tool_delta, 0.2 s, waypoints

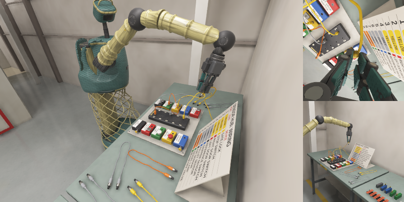R 249 340 650, -28 96 -6, 19 -1 -98, 14. Base. Camera 1510, -3 52 85, 100 5 0

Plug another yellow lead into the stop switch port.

R411488536506529539486 B500500500
